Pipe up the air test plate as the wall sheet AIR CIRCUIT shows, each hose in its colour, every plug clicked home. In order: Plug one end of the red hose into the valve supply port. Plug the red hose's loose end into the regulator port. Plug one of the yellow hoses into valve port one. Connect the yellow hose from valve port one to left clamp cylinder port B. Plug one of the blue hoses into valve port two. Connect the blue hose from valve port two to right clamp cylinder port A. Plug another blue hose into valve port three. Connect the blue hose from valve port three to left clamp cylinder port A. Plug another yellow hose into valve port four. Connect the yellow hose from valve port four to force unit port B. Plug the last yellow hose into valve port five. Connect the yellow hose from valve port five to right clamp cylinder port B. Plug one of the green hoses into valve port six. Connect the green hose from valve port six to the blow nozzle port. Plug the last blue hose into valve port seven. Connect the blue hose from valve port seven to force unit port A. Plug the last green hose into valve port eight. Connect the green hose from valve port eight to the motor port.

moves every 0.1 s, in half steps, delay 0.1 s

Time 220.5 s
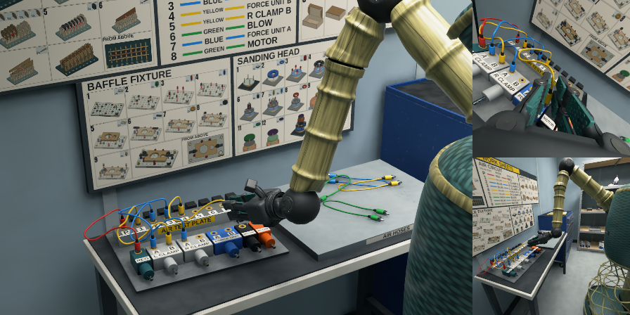C524 R494701622435532569568484571012e571573599

R510514490511508531500e499592576
R507518502509508530500e504594574
R500518511507506524500e506582561
R493516518505506517500e508566548
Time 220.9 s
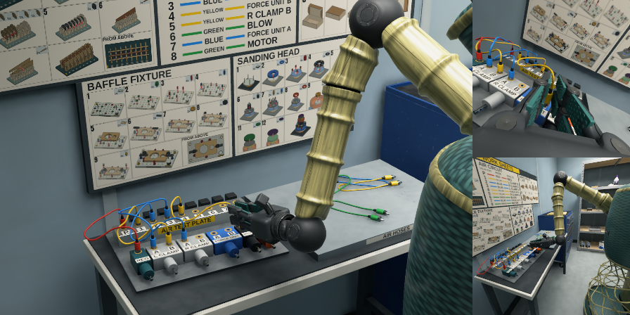C524 R496704620436513575576495565012e572591614

R487512527503504511500e518554544
R484510532501502507500e518536533
R485506531e510518516
R484504524e504504504
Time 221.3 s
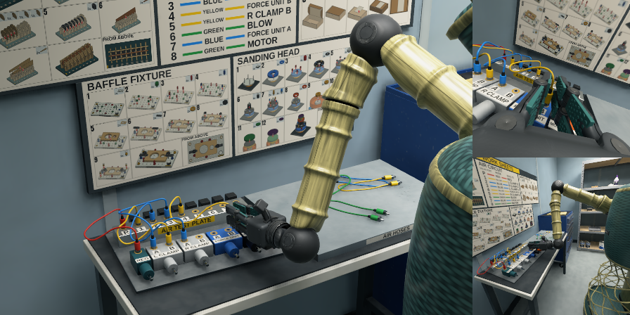C524 R493707627437507577577500563012e575599621

R487502515
R494502508
R499500504
hold
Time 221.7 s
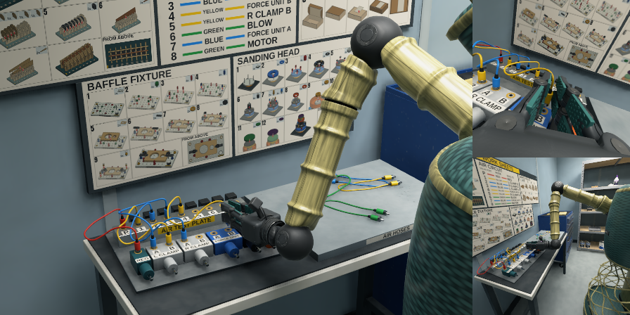C524 R491707630437507577577500563012e575599621

hold
R500506500
R499512501
R499514501501500501500
R500514500
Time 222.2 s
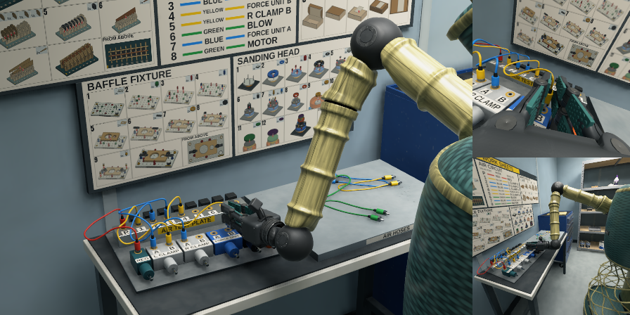C524 R491709630437507577577500563012e574601622

R501512499
R500512500
R500516500
R500520500
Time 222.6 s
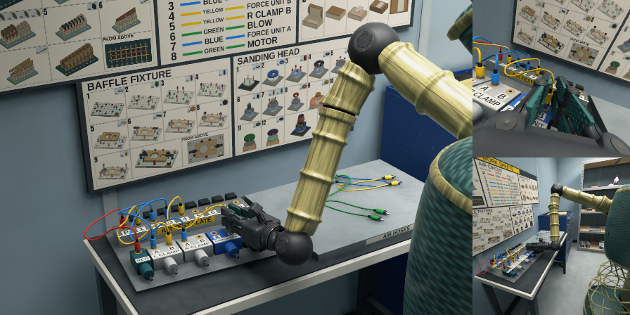C524 R491711630437506577577500563012e573603622

R500522500
R500526500
hold
hold
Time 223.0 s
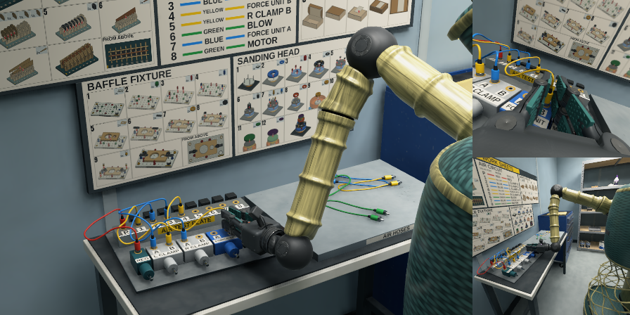C524 R491713630437504577577500563012e572606622

R499508501e500492497
R499500501
R500496500
R500496500
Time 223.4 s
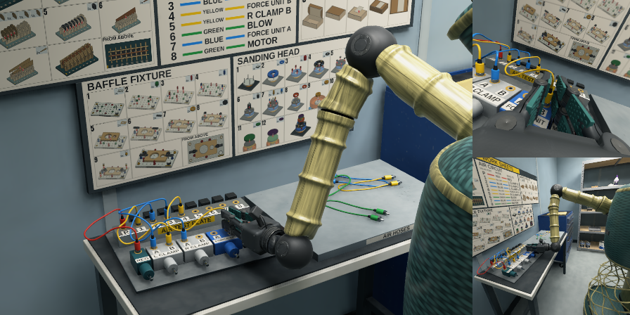C524 R491712630437506577577500563012e573604622

hold
hold
R499498499500500500500
R499500499500500500512
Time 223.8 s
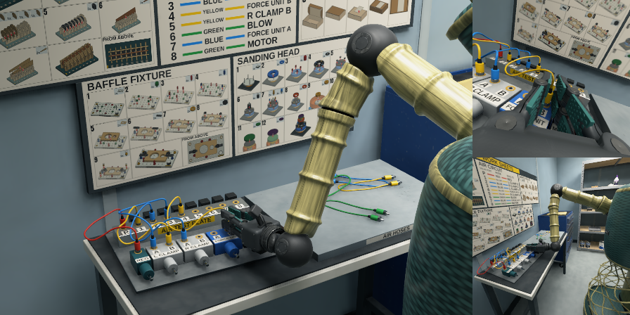C524 R491712630437507577577500563012e573604622

hold
R501502499
hold
hold
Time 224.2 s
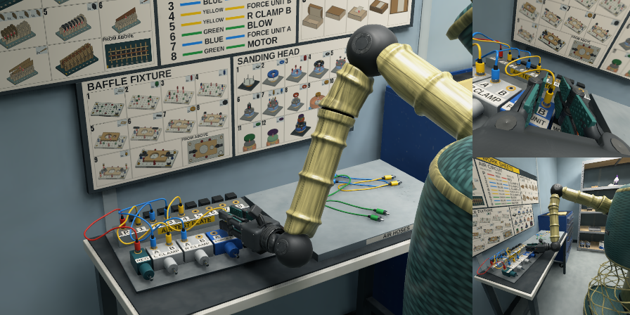C524 R491713630437507577577500563024e573604622

R503498494
R507496490
R513486485
R519476479
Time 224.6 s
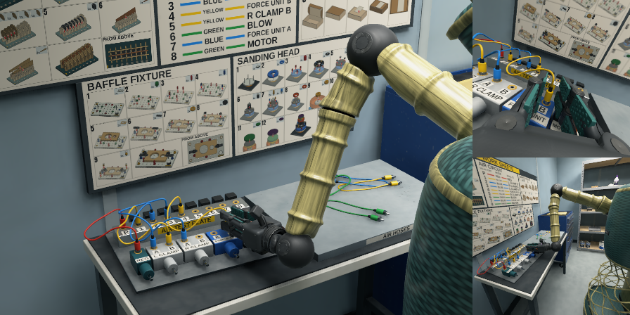C524 R493711628437507577577500564024e573603622

R526464478499498499500e517464495
R533456482496496496500e531448495
R541450497493494493500e557432501
R546448514489492491503e581422506
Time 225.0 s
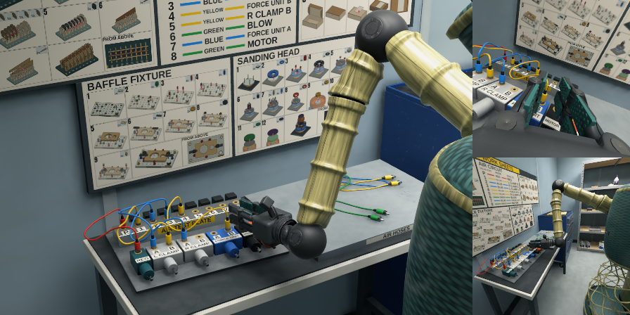C524 R500702625435511575576499566024e581592622

R555452534483488486500e610412508
R560458548481484480503e633410508
R567464555479482478500e647414503
R567466558478482477500e650422494
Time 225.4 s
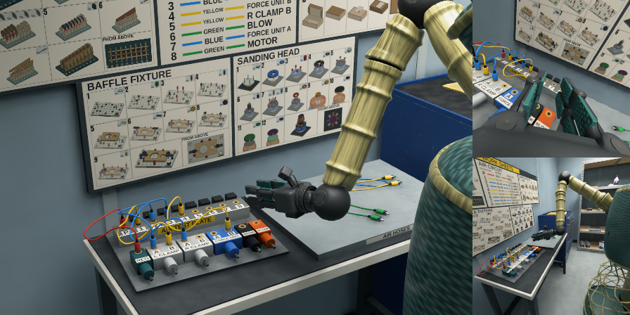C524 R513693634430529565568499573029e608573623

R568470559479482476500e647430486
R568472559479480476500e640440479
R570478561481480474500
R570484561482480473500
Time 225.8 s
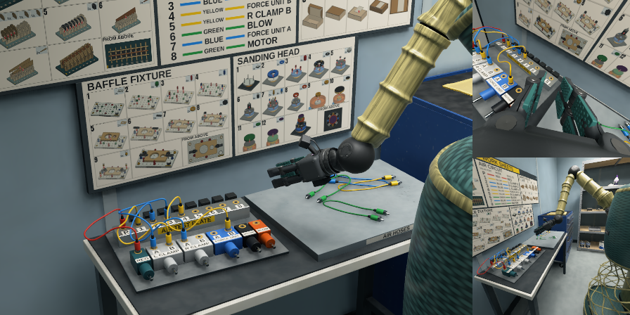C524 R528688647429550549557499582029e638561620

R571494562482480473500
R572500564485480473500
R572504564485478473500
R572506564488478473500
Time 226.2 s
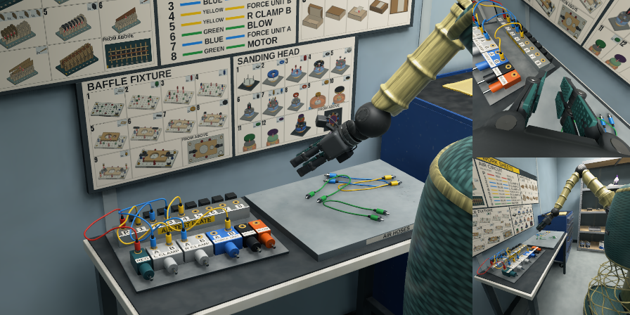C524 R543687660434568531542500591029e657558617

R572508564489478472500
R571508562489478472500
R571510562491478470500e511506503
R571510562493478470500
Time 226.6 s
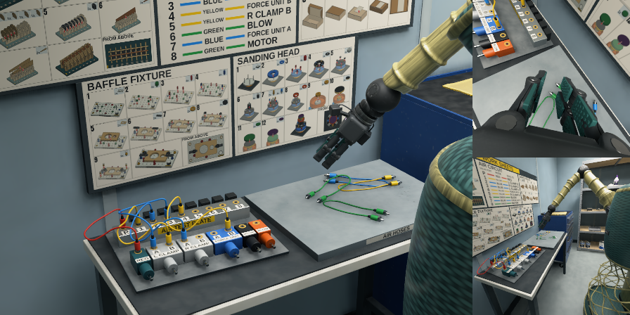C524 R559689674446583515526500596029e663559617

R574510565493480470500
R570510564495480472500
R570514564496478470500e477512517
R568518562498478469500e470516521
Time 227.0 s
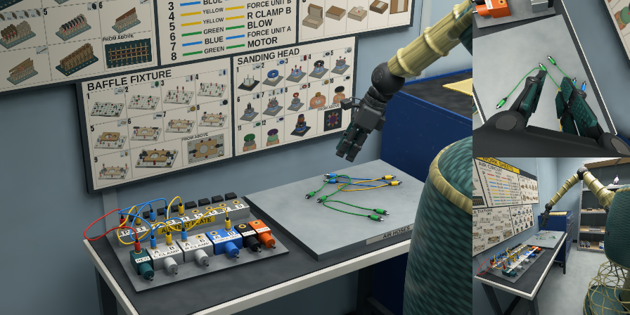C524 R576691688463593504510500599029e662562620

R568524562501478469500e463518522
R567530561501478469500e457520522
R564534558502478470500e453524526
R560538556503480472500e453526526
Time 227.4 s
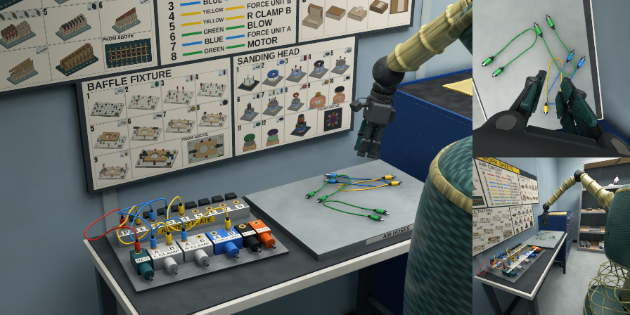C524 R591697701484599499493500600029e656567625

R551542548503482475500e457528525
R539544538503486480500
R525540526503490486500
R517534517504492490500
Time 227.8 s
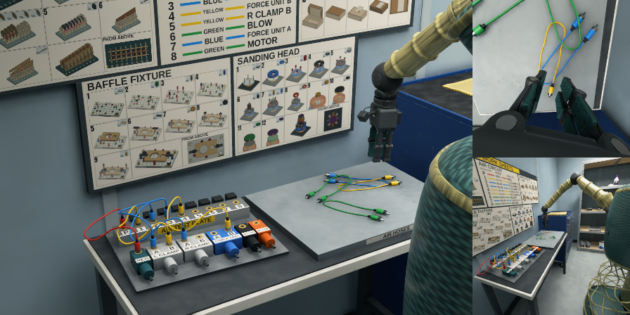C524 R601706710499600499483501599029e649573630

R507522507503496494500
R500514500
R499506499
R499502499
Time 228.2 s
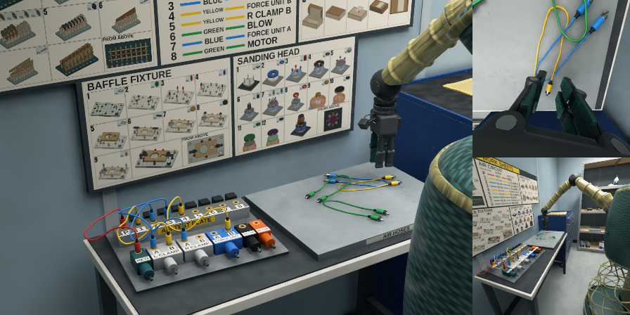C524 R602710711501600500481500598029e646575631

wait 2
R499508501500498500500
R500520503500496500500
R500532503
R501540501
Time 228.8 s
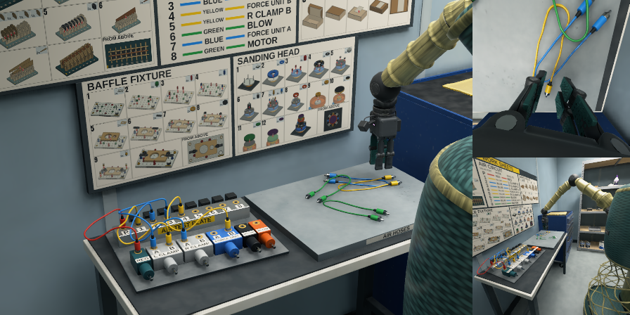C524 R602713712501600500479500598029e645577633

R500542500e498526516
R501538499
R501526499
R499516499
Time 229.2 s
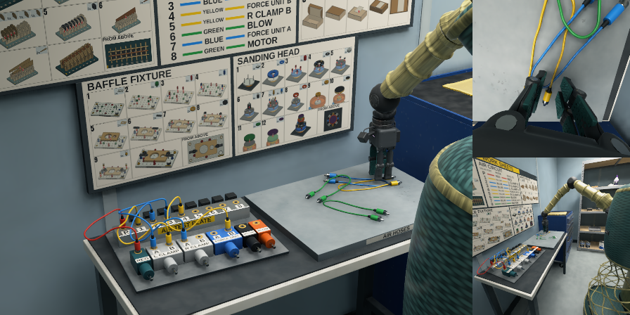C524 R603722712501600500480500598029e644582636

hold
R499504499500500500470
hold
hold
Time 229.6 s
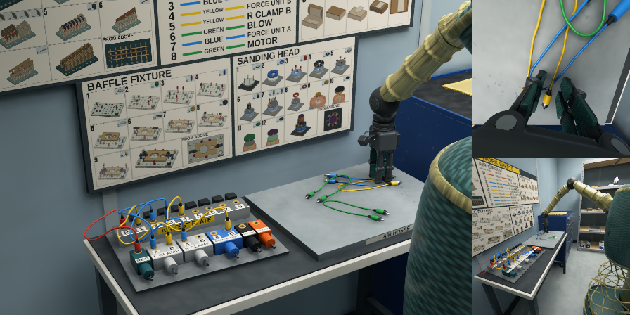C524 R603723712501600500479500598018e644583636

hold
hold
hold
R499500499
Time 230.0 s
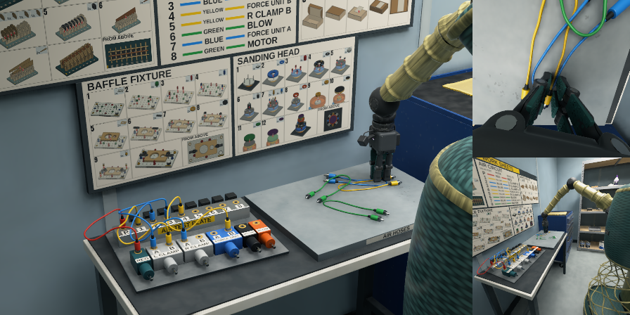C524 R602723712501600500480500598012e644583636

R499496499
R500486500500498503500
R504476499
R508466500500498506500
R513460502498498507500
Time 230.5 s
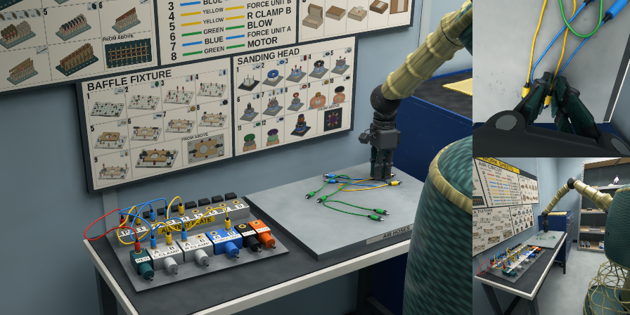C524 R603719712500600500478500598012e648580634

R516452502497498508500e560488490
R517444500496496513500e570486486
R520432500495496515500e578486480
R518428499495496515500
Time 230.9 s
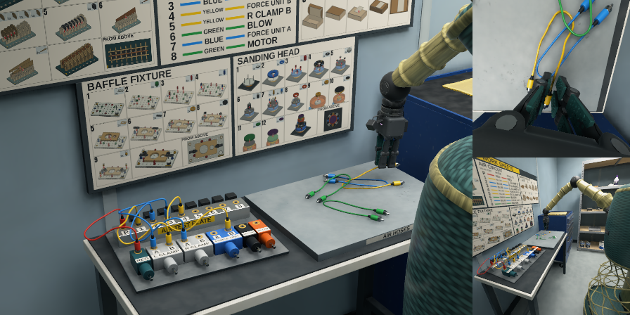C524 R607708712491600498476500597012e662577631

R511454497497496511500
hold
hold
hold
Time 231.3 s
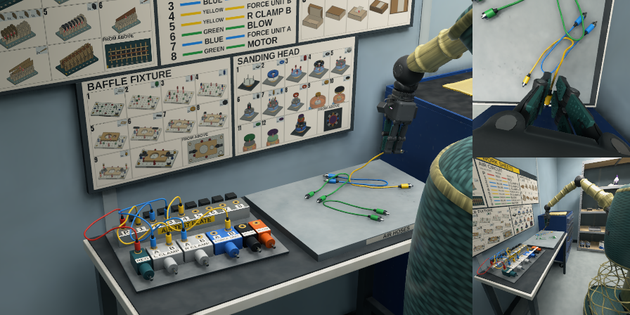C524 R609701712485599496474500597012e669576629

hold
hold
hold
hold
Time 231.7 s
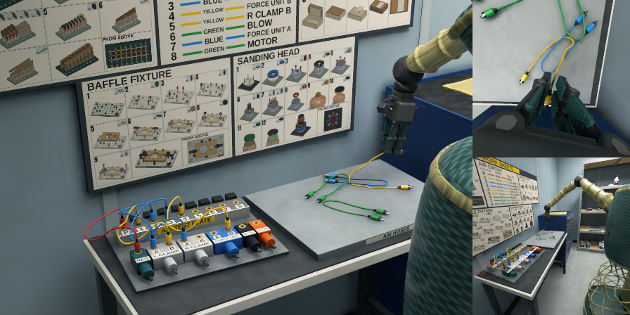C524 R609701712485599496474500597012e669576629

hold
hold
hold
hold
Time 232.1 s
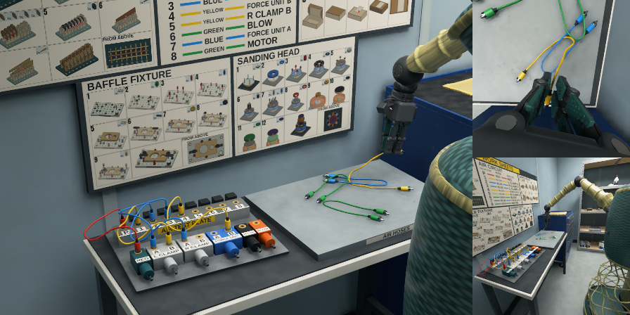C524 R609701712485599496474500597012e669576629

hold
R501486499499500501500
R506470497497498506500
R511448497496496513500
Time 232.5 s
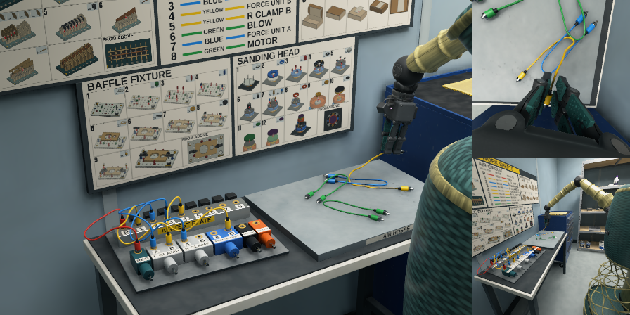C524 R609699712484599495474501597012e671576628

R516430496495496518500e575502480
R516412493492494524500e590508475
R516402490491492528500e591514473
R512398489490490530500e585520476
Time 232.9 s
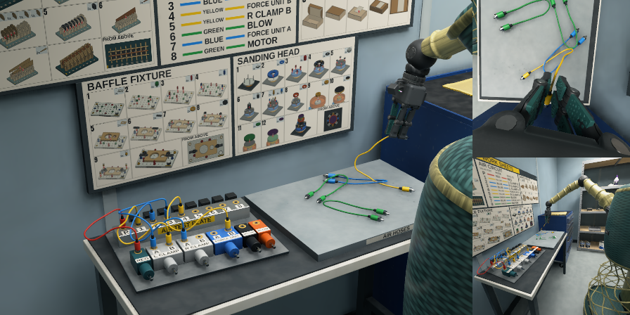C524 R613683711470595490470500595012e689577623

R507398487488490531500e577526482
R497402483487492532500e565528484
R488404479487492532500e555530488
R474410473485492534500
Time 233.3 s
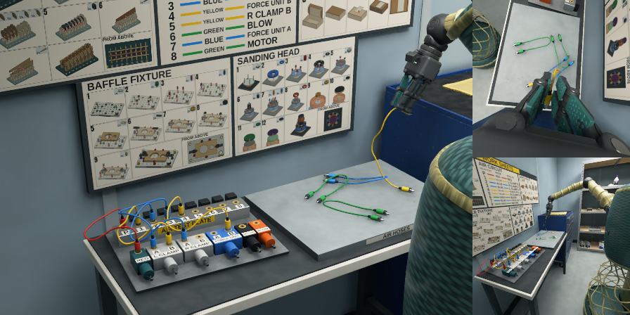C524 R613661708450584481464500593012e703582619

R461418468485494534500
R446432464485496534500
R436446462487496532500
R431460463488496528500e513532510
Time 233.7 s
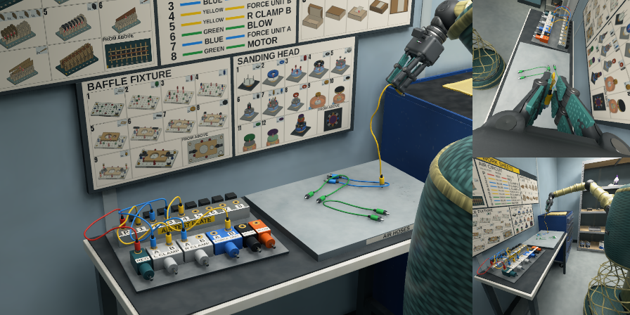C524 R605645701432567470460500592012e709587619

R434472466490498524500
R450482474493500518500
R466488482494500511500
R483496491497500506500
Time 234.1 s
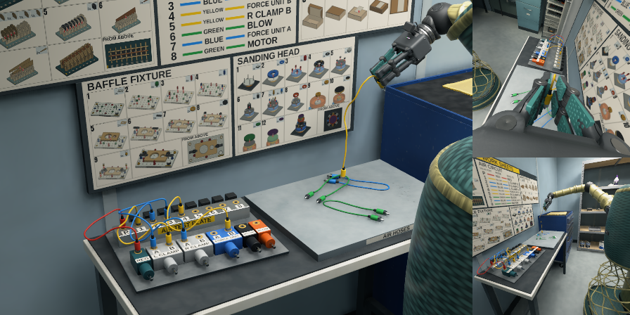C524 R593639695424555465459500591012e709591621

hold
R499500499
hold
hold
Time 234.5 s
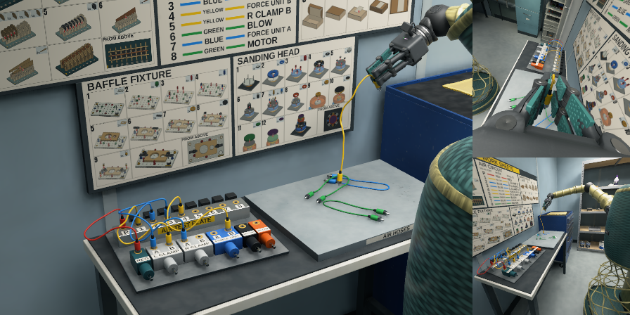C524 R592639695423553465459500591012e710591621

hold
hold
R497498497
hold
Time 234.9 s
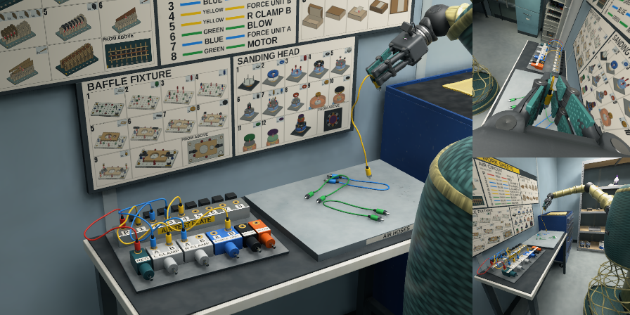C524 R592639694423553465459500591012e709591621

hold
hold
hold
hold
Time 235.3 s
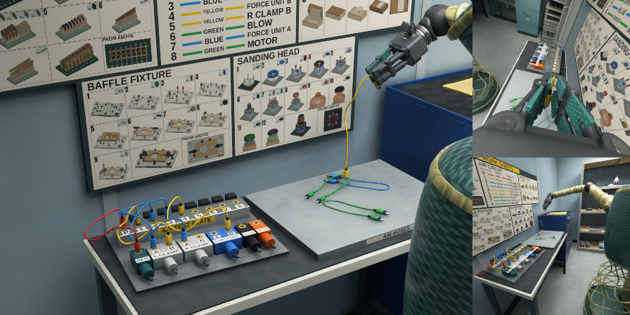C524 R591639694423553465459500591012e709591621

R499500499
hold
hold
hold
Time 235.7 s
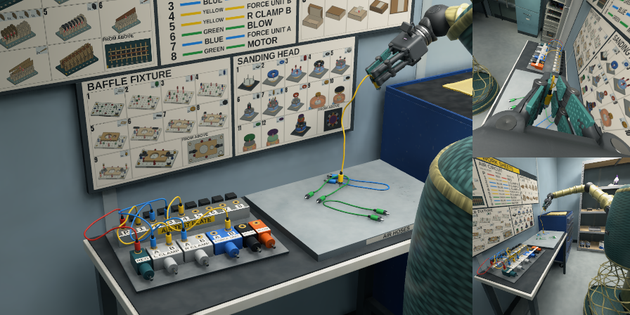C524 R591639694423553465459500591012e709591621

hold
hold
hold
hold
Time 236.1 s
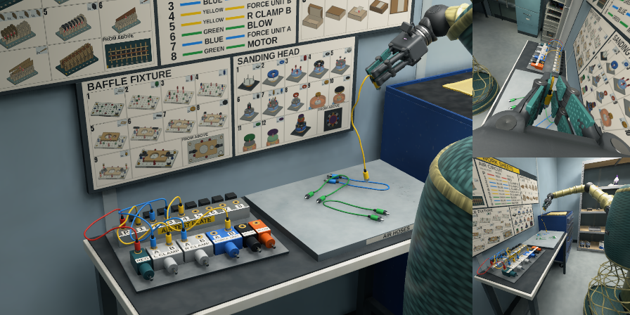C524 R591639694423553465459500591012e709591621

hold
hold
hold
hold
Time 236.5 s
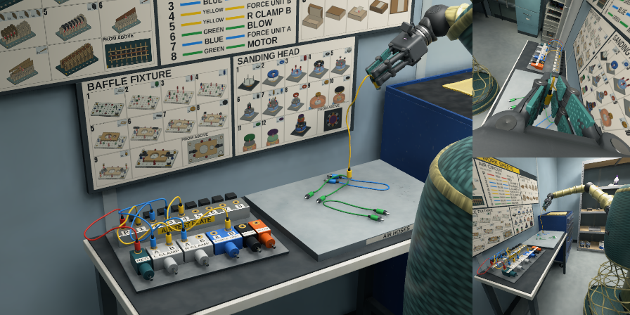C524 R591639694423553465459500591012e709591621

hold
hold
hold
hold
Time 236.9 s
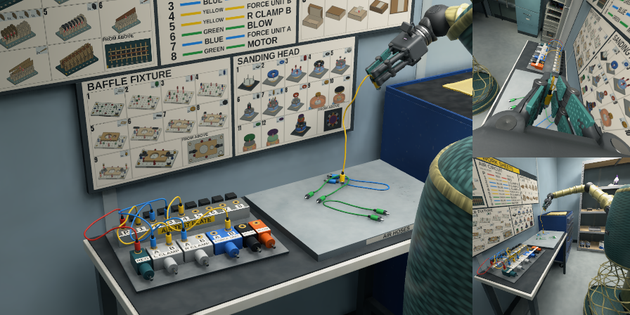C524 R591639694423553465459500591012e709591621

hold
hold
hold
hold
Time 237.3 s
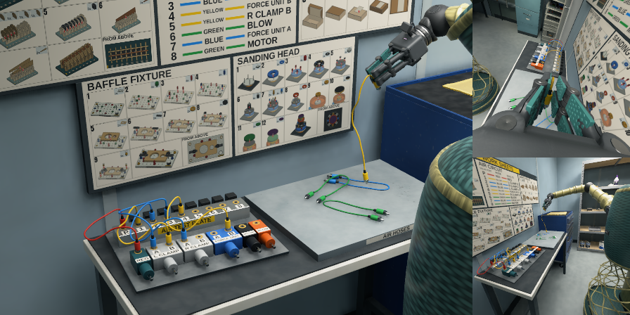C524 R591639694423553465459500591012e709591621

hold
hold
hold
hold
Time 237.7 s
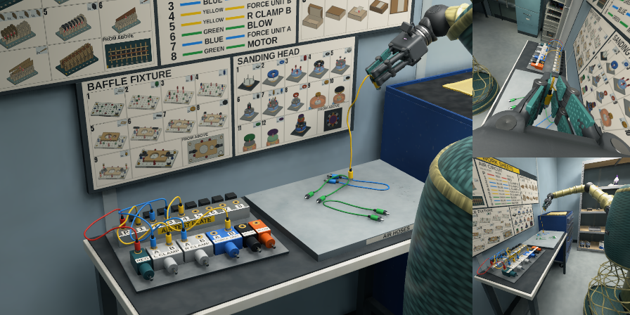C524 R591639694423553465459500591012e709591621

hold
hold
hold
hold
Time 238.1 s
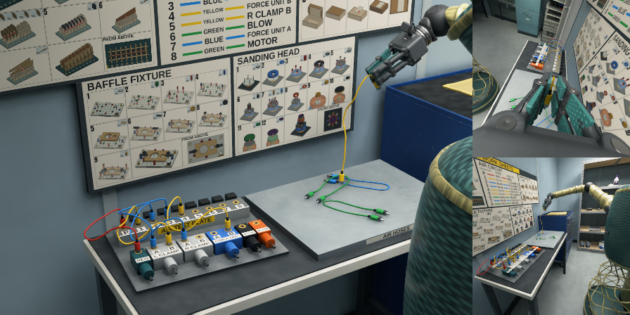C524 R591639694423553465459500591012e709591621

hold
hold
hold
hold
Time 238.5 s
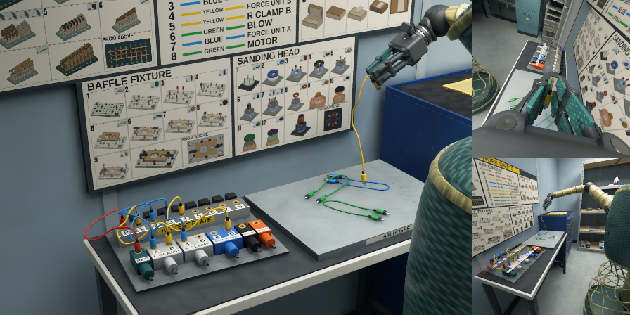C524 R591639694423553465459500591012e709591621

hold
hold
hold
hold
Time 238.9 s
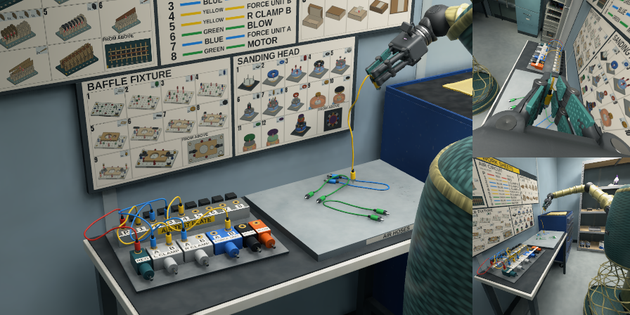C524 R591639694423553465459500591012e709591621

hold
hold
hold
hold
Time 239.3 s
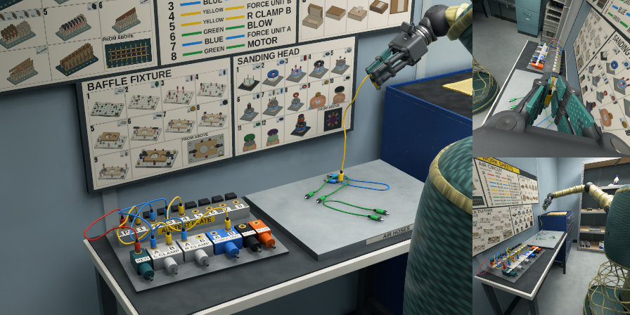C524 R591639694423553465459500591012e709591621

hold
hold
hold
hold
